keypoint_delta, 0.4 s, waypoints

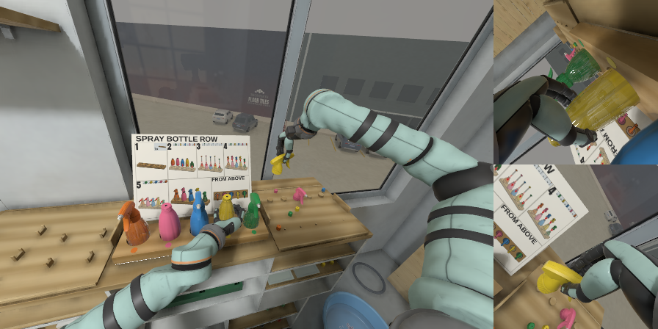R 142 231 478, 2 100 0, -33 1 95, 10, tips 12 27 104, 18 49 106, 3 50 104. L -22 382 380, -24 17 95, -97 0 -25, 43, tips 12 -10 104, 18 -68 106, 3 -63 105. Base. Head -31 19. Camera 488, 5 49 87, 99 -10 0

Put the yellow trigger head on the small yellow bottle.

R432501469503500514493500482t503516495i499487495m500496498 L500500500514501504486501497t501484498i500511499m500506499
